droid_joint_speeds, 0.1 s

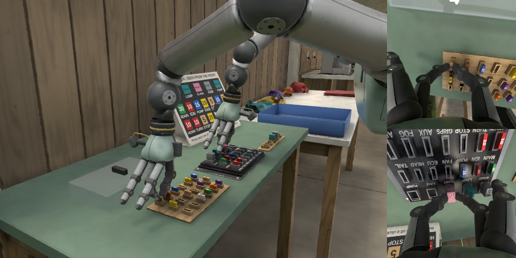R joints 113 11 -116 101 -59 10 100, 525 10 59, 14 10 -99, 16 98 12, 9, tips 0 -14 144, 23 82 144, 0 12 146, -23 87 141. L joints 116 42 -133 89 -69 14 -147, 580 376 39, 2 12 -99, -17 -98 -12, 3, tips 0 10 145, 23 -100 132, 0 -11 147, -23 -101 131. Torso joints 680. Base. Camera 262 951 373, 36 -90 -26, -93 -37 -1

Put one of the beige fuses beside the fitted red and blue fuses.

[-0.09, 0.03, -0.01, -0.28, 0.02, 0.33, -0.23, 1.00, 0.000, 0.000, 0.000, 0.000, 0.000, 0.000, 0.000, 0.000, 0.000, 0.000, 0.000, 0.000, 0.12, 0.01, 0.03, 0.05, -0.11, 0.05, 0.00, 1.00, 0.000, 0.008, -0.018, 0.000, 0.000, 0.000, 0.000, 0.025, -0.027, 0.000, 0.000, 0.000, 0.000, 0.000, 0.000, 0.00]
